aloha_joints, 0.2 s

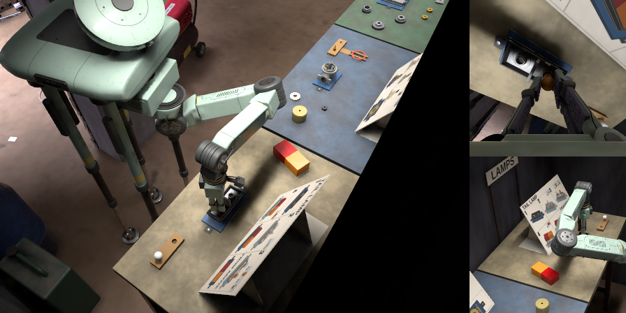R joints -25 105 67 123 64 100 -119, 502 -234 87, 0 0 -100, 28 -96 0, 23. Torso joints 570. Base. Camera 827 -793 1180, -25 55 -80, 93 37 -4
[-0.436, 1.837, 1.173, 2.143, 1.125, 1.743, -2.084, 0.19, 0.570, 0.000, 0.000, 0.000]

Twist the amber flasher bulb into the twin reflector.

[-0.438, 1.835, 1.177, 2.144, 1.129, 1.742, -2.083, 0.16, 0.570, 0.000, 0.000, 0.000]
